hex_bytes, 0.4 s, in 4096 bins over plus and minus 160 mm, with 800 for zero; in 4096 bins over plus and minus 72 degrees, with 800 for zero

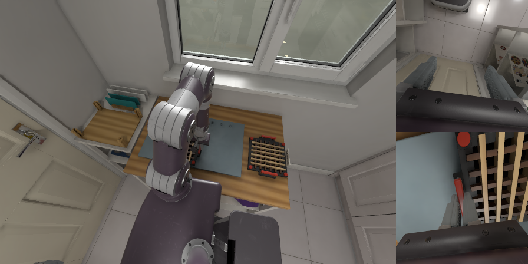R 13 791 398, 0 100 0, -98 0 21, 11. L -463 644 -148, 0 100 0, -18 0 -98, 94. Base. Head -80 58. Camera 848, 0 85 53, 100 0 0

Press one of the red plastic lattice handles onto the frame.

800800800800800800B95800800800800800800000800800800800800
